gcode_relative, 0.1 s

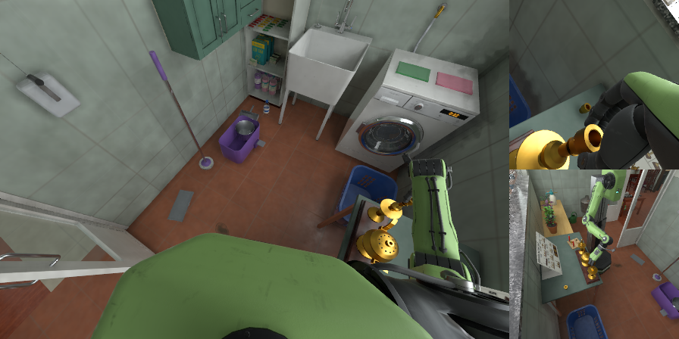R 427 -549 301, -17 -3 -99, 8 -100 2, 29, tips 15 24 125, 24 69 126, 6 68 125, -10 40 66. Base. Camera 114 11 932, 47 9 -88, 18 -98 0

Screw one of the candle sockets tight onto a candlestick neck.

G91 G1 X0.6 Y-0.2 Z0.3 A-0.1 B1.2 C4.0 S22.6
M100 (thumb) 0.0 -1.9 0.0
M100 (index) 0.3 4.3 0.1
M100 (middle) 0.0 -1.2 -0.1
